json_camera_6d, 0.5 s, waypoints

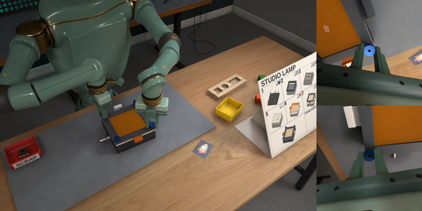R -216 30 1049, 0 73 69, 58 56 -59, 22. L -23 70 1006, -1 72 69, 99 9 -8, 22. Base. Camera 828, -1 -73 -69
{"right": {"position": [-0.216, 0.030, 1.049], "rotation": [0.815, -0.399, 0.420, 0.580, 0.558, -0.594], "gripper": 0.022}, "left": {"position": [-0.023, 0.070, 1.006], "rotation": [0.115, -0.684, 0.720, 0.993, 0.086, -0.076], "gripper": 0.022}, "base": [0.000, 0.000, 0.000]}

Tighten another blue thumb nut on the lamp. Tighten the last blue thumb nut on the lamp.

{"right": {"position": [-0.215, 0.029, 1.049], "rotation": [0.788, -0.424, 0.446, 0.616, 0.540, -0.574], "gripper": 0.037}, "left": {"position": [-0.022, 0.070, 1.008], "rotation": [0.073, -0.684, 0.726, 0.997, 0.059, -0.044], "gripper": 0.037}, "base": [0.000, 0.000, 0.001]}
